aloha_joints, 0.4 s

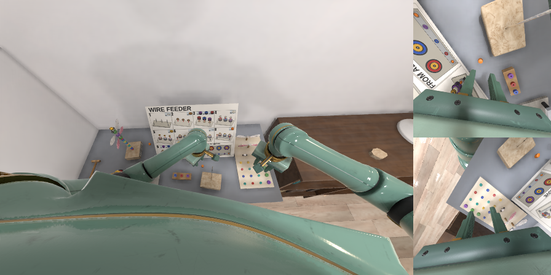R joints 40 40 -68 121 91 -119 135, 318 -161 193, 0 0 -100, 42 91 0, 36. L joints 14 14 -44 95 57 -116 144, 331 105 68, -1 1 -100, -88 47 1, 30. Torso joints 499. Base. Head 12 59. Camera 91 14 721, 50 11 -86, 21 -98 0
[0.242, 0.239, -0.759, 1.651, 0.994, -2.027, 2.517, 0.27, 0.706, 0.707, -1.180, 2.107, 1.587, -2.071, 2.364, 0.32, 0.499, 0.000, 0.000, 0.000, 0.209, 1.029]

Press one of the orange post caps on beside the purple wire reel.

[0.270, 0.207, -0.823, 1.503, 0.899, -1.844, 2.374, 0.27, 0.705, 0.707, -1.179, 2.107, 1.587, -2.070, 2.363, 0.32, 0.499, 0.000, 0.000, 0.000, 0.208, 1.029]
